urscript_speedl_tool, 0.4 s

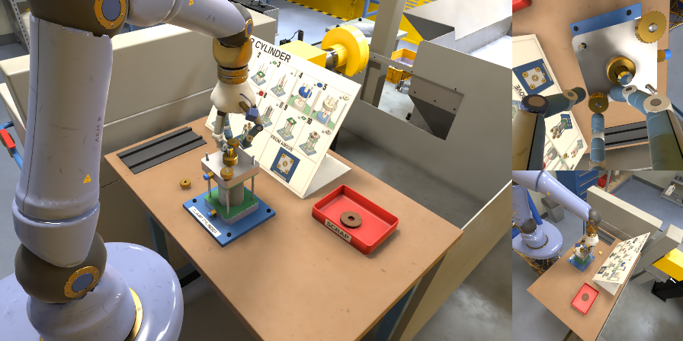R -37 480 685, 0 100 0, -100 0 7, 36, tips 0 -26 146, 23 13 146, -22 13 146. Base. Camera 646, 2 64 77, 100 -3 0

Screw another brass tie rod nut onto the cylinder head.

speedl(in_tool([0.000, 0.000, 0.000, 0.00, 0.00, 0.00]), a=5)
rq_move(205)
set_thumb([0.000, 0.008, 0.000])
set_index([-0.010, -0.005, 0.000])
set_middle([0.008, -0.005, 0.000])
set_base([0.000, 0.000, 0.000])
